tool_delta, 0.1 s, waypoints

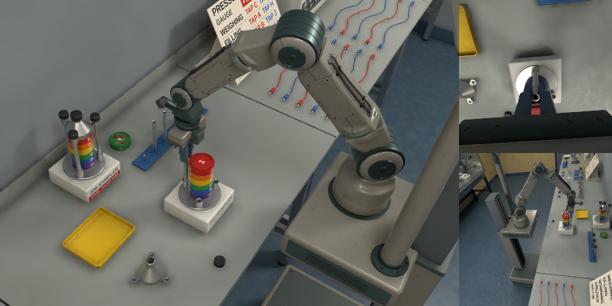R -33 1063 1030, 0 100 0, 52 0 86, 11. Base. Camera 1249, 6 71 70, 100 -8 0

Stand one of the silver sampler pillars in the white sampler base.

R500500504500500501489 B500500501
